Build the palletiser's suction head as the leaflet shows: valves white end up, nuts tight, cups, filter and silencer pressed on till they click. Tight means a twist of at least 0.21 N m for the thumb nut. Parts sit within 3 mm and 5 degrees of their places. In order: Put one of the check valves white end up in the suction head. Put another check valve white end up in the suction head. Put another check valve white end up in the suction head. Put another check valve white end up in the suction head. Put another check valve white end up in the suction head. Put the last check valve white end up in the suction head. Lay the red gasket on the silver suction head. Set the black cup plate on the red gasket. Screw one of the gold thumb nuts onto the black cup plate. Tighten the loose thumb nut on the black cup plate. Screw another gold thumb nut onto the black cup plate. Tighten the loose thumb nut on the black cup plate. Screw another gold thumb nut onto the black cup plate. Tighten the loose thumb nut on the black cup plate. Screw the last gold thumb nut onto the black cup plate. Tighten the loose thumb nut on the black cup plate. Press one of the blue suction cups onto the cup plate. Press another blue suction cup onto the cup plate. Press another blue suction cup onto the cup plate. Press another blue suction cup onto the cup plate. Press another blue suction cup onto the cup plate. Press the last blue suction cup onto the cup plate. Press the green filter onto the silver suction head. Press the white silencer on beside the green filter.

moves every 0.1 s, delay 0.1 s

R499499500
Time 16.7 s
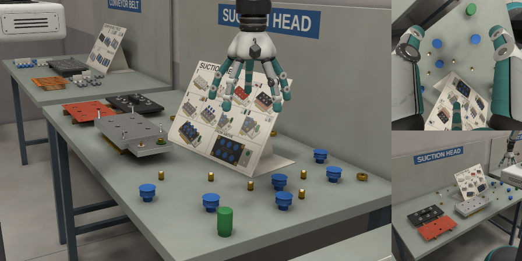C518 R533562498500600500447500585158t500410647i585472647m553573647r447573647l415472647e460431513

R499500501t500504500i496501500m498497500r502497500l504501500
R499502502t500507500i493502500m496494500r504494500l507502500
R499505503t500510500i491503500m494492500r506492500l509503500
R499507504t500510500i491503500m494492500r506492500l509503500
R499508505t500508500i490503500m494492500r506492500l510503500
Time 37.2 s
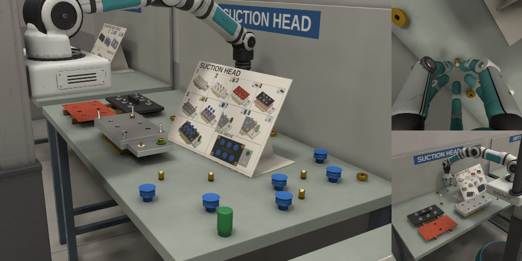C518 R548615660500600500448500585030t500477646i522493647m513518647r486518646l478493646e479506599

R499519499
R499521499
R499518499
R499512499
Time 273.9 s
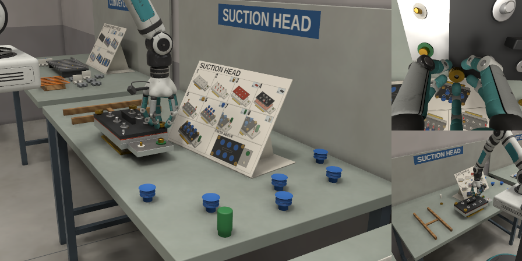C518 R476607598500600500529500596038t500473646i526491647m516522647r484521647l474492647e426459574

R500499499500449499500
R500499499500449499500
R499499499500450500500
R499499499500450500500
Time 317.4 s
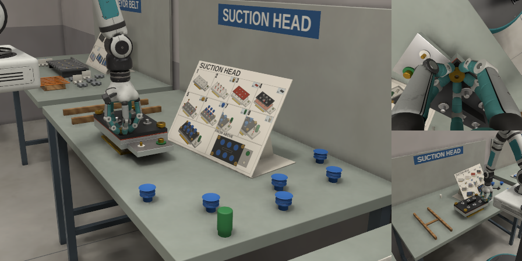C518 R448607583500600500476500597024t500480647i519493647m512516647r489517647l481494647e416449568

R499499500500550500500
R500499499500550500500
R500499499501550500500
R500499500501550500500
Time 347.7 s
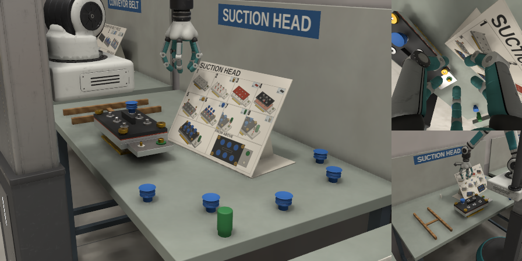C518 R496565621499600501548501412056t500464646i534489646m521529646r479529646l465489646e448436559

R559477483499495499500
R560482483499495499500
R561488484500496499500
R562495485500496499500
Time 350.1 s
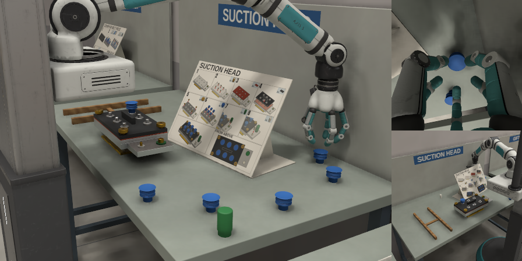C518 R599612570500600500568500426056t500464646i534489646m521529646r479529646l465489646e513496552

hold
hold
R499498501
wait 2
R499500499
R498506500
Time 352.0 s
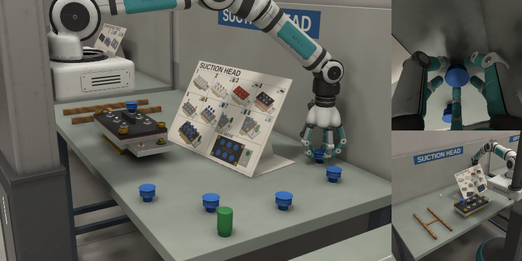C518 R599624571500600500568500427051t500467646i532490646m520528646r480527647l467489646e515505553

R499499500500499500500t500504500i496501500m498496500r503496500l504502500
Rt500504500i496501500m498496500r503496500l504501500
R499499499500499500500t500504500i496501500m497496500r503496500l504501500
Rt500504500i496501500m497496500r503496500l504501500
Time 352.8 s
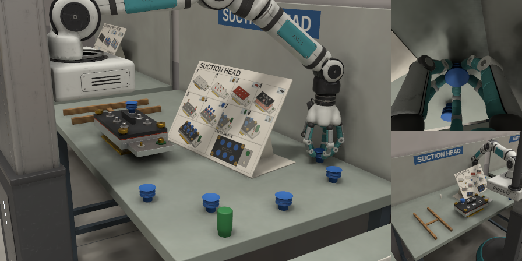C518 R599622571500600500570500428039t500472647i526491647m516522647r484522647l475492647e515504553

R494466482i494502498m496495498r504494498l504502498
R489458470t500504498m497496498r503496498l503501498
R484454462500499500500
R479455459500498500500i495502498m497496498r503496498l504501498
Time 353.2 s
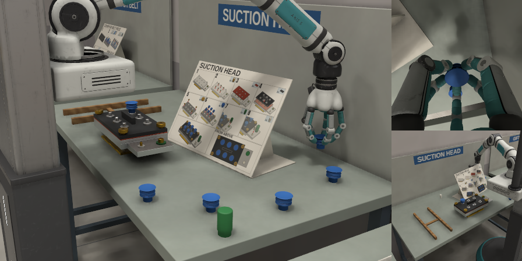C518 R595607561501600500568500427036t500474646i525492647m515521646r485520647l475492646e512490549

R475458458i494502497m496495498r503495498l505502498
R471460459500499501500l506502498
R463461464500498501500t500503499r504496498
R455464472499498501500
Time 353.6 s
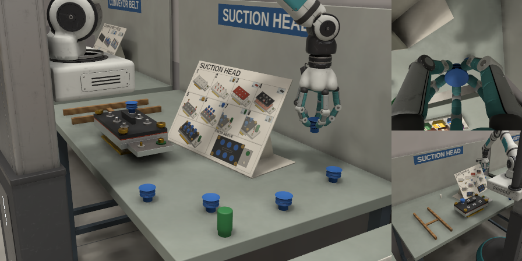C518 R584588544501600501570500429035t500474646i525492646m515521646r485520646l475492646e502468540

R447472487499498501500
R442480501500498501500
R441489515500497501500
R441495524
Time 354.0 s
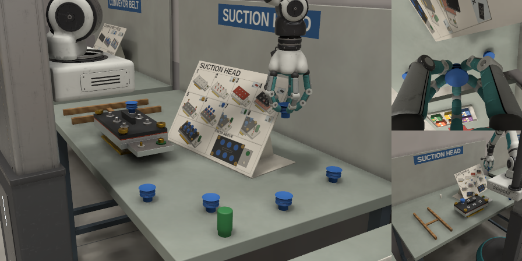C518 R560577540501600501572500431035t500474646i525492646m515521647r485520646l475492646e484450537

R443500531499498501500
R445503534500498501500
R447505535500498501500
R448505536500498500500
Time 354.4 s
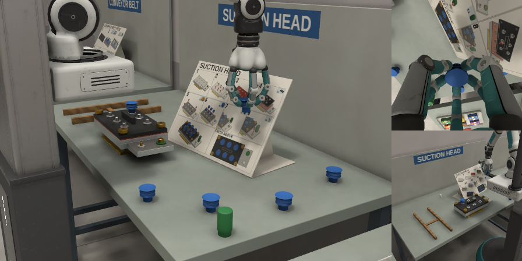C518 R536578555501600500575499433035t500474646i525492646m515521647r485520646l476492646e469441542

R448505537501498500500
R448505536501498501500
R448504536501498501500
R448503536501498501500
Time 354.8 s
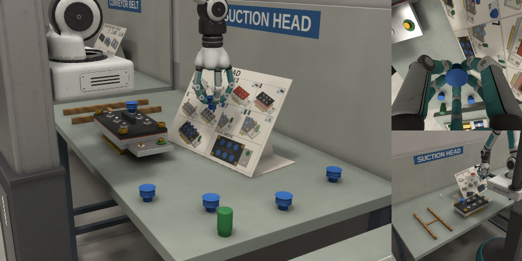C518 R513581572501600500577499436035t500474646i525492646m515521646r485520646l476492646e458436547

R447503535501498501500
R447502535501498500500
R447501534501498501500
R447501534501498501500
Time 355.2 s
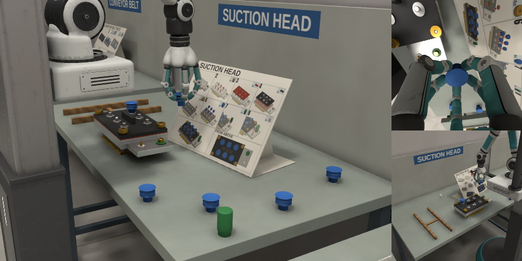C518 R487582590501600500579499438034t500474646i525492646m515520646r485520647l476492646e446434552

R447501534
R447500534501499501500
R447500535501498501500
R447501535
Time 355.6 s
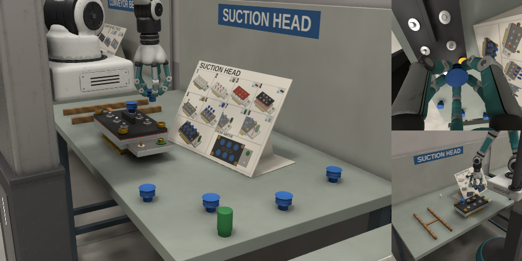C518 R466583604502600500580498440034t500475646i525492646m514520646r485520647l476492646e441434555

R447502535501499502500m498496498r503495498
R447503535501499502500
R449505533
R453508530501499501500
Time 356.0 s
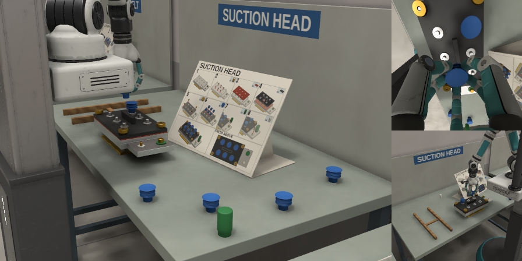C518 R443584619501600500581499441034t500475646i525492646m514520646r485520647l476492646e435435563

R465510523
R479511515
R491507507
hold
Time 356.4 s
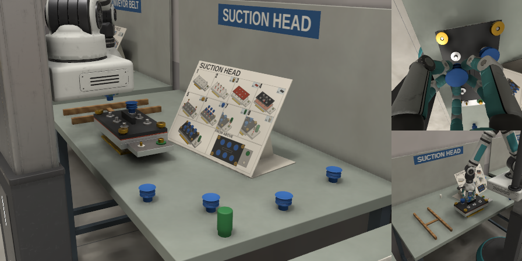C518 R430589628501600500581499442034t500475646i525492646m514519646r485520647l476492646e429440574

R500499500
hold
hold
hold
hold
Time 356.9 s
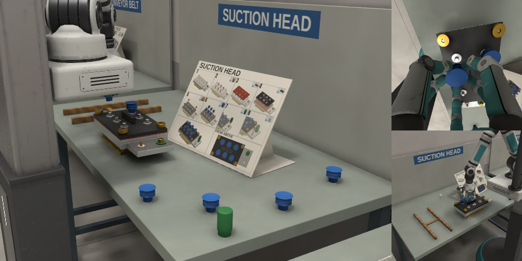C518 R430589629501600501581500442034t500475646i525492646m514519646r485520647l476492646e429440574

R501499498
hold
hold
hold
R501506499500500501500
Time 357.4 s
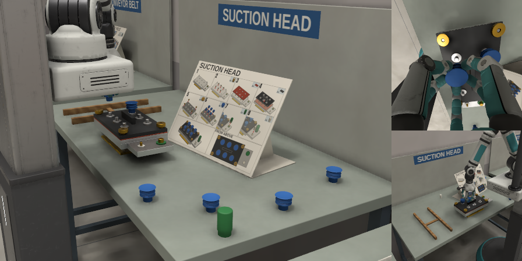C518 R430589628501600501581500442034t500475646i525492646m514519646r485520647l476492646e430440574

R501513499
R501518499
R500520498500501501500
R500515498500508501500
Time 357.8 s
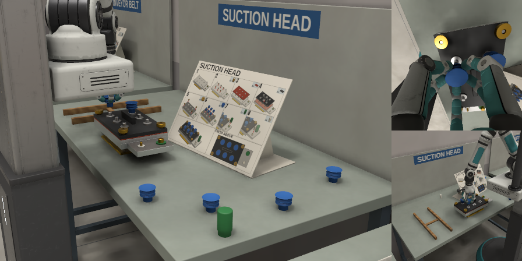C518 R430595628499600500581501442034t500475646i525492646m514519646r485520647l476492646e430442579

R500508499500515500500
R500504498500518500500
R500503498500518500500
R500503499500518500500
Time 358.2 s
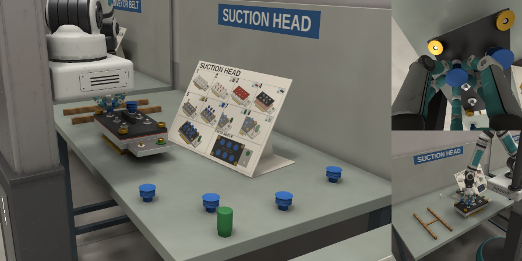C518 R430599628499600500566501425034t500475646i525492646m514519646r485520647l476492646e430445583

R500503499500518499500
R500504499500518499500
R500504499500516500500
R500502499501510500500
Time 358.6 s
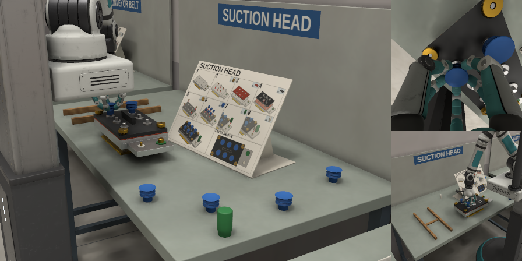C518 R430601628500600500544500410035t500474646i525492646m515520646r485520647l475492646e430446585

hold
R500499499500500500500
hold
hold
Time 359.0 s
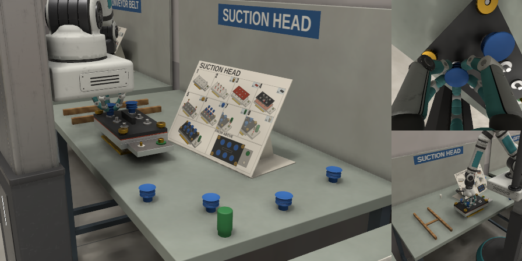C518 R430602628500600500538500408036t500473646i525492646m515521646r485521647l475491646e430446585

R500500499t500506498i492503497m496493497r505493496l508503496
R500502499t500511495i485505493m492487493r509487492l515505492
R500503499t500516493i478507489m488481489r513481488l521507488
R500504499t500516492i478507488m487481488l521507488
R500505499
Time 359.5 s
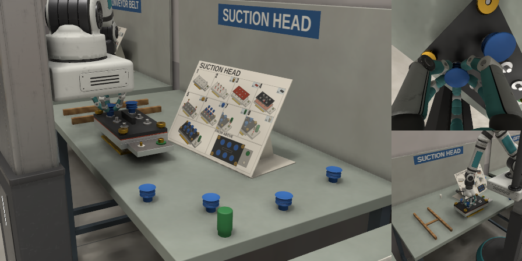C518 R430602628500600500538501408035t500474646i524492646m515520646r485520646l476492646e430447586

R500507499i479507489
R500509499t500515493r513481488
R501509499
R501509499
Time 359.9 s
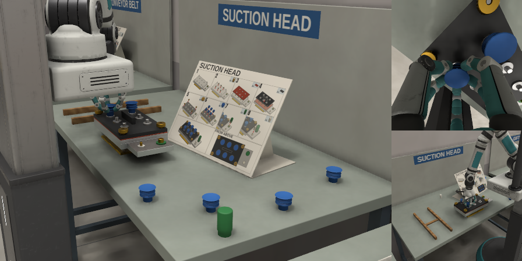C518 R430603628500600501538501408034t500475646i524492646m515520646r486520646l476492645e430447587

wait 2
R501505499
R501500499
R500498499
R500497499
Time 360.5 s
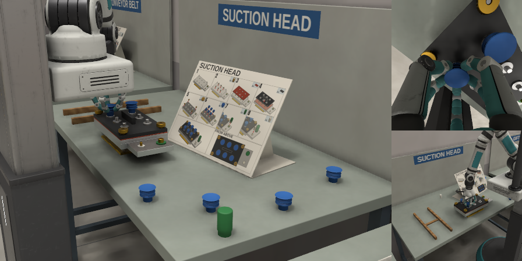C518 R430602628500600500538500408034t500475646i524492646m515520646r485520646l476492645e430447586

Rm486482488l520507489
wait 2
R501497499t500508497i489504495m493490495r507490495l511504495
R500496499t500501500i499500500m500499500r501500500l501500500
Rt500499500i501500500m501500500r500501500l500500499
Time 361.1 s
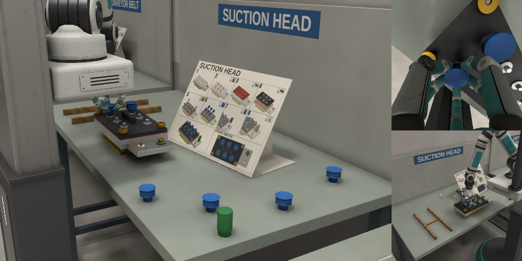C518 R430602628500600500538500408036t500474646i525492646m515520646r485521647l475492646e430446586

Rm500500499l500500499
Rt500500499i500500499m500500499r500500499l500500499
Rt500499499i501500499m500500499r500500499l499500499
Rt500495499i504499499m503504499r497503499l496499499
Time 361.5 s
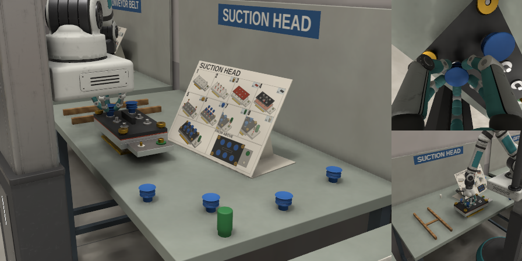C518 R430602628500600500538500408040t500472646i527491646m517522646r484523647l474491646e430446585

Rt500494500i506498500m504506500r495506499l493498500
Ri505498501r496505500l495498501
R501498499
R501488499t500497501i503499501m501502501r498502501l497499501
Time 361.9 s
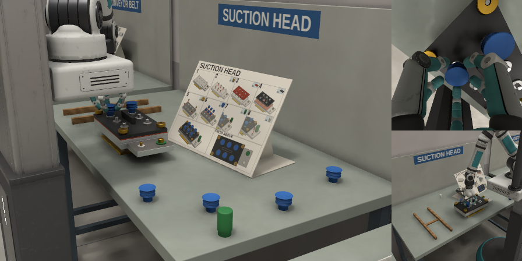C518 R430601628500600500538500408052t500466646i532489646m521527646r480528646l468489646e430446585

R502478497m501502500
R510475492r499501500
R522478485i501500500
R538486477
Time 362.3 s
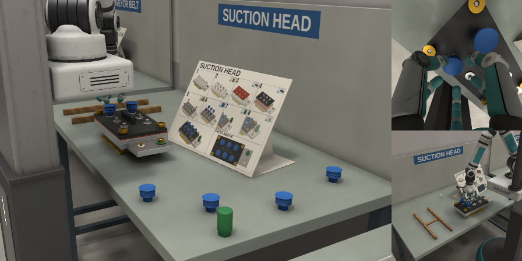C518 R433593626500600501538501408056t500464647i534489647m521529646r479529647l466489646e431441578

R550495469
R554502465
R554506463
R554508462
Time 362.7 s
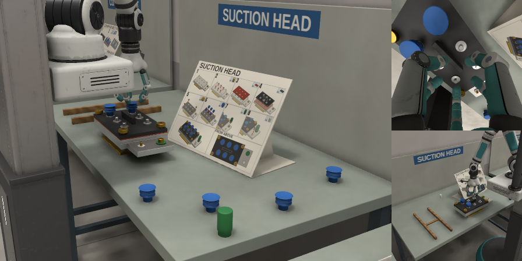C518 R455591612499600501538501408056t500464647i534489647m522529646r479529646l466488646e439438569

R553508461
R551508459
R550508456
R548508454
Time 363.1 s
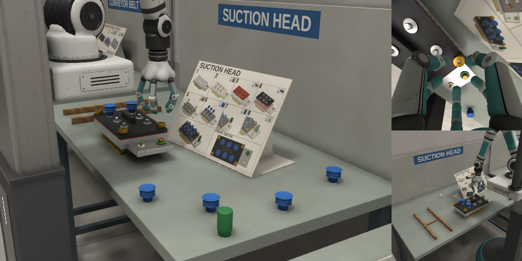C518 R477595595499600501538501408056t500464647i534489647m522529646r479529646l466488646e451438564

R546508453
R545508451
R543508450
R542508449
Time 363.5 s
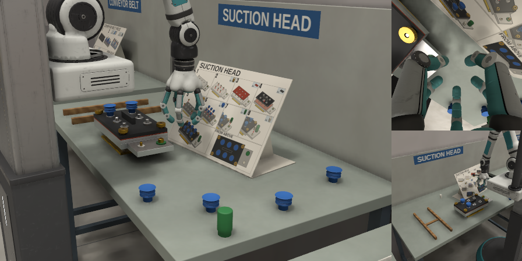C518 R497598574499600501538502408056t500464647i534489647m522529646r479529646l466489646e464440556

R541508447
R540508447
R539509447
R539509447
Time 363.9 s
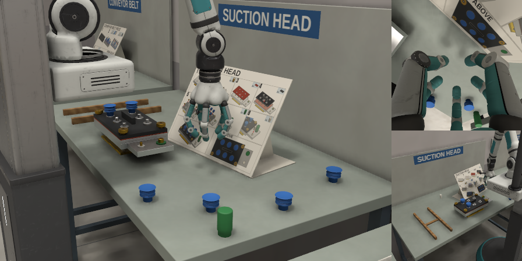C518 R515602551499600501538502408056t500464647i534489647m522529646r479529646l466489646e476444545

R539509447
R540509447498500499500
R540509448
R541509448
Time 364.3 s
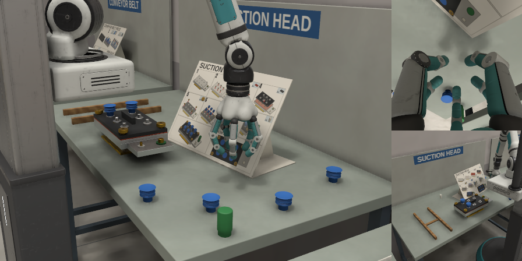C518 R534607525499600500538501408056t500464647i534489647m522529646r479529646l466489646e488453529

R541510449
R539509451
R535508454
R527506464
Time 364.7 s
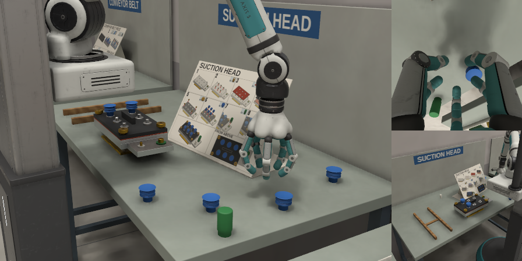C518 R549610505499600500538501408056t500464647i534489647m522529646r479529646l466489646e494461520

R518504476
R509501489
R502499497
hold
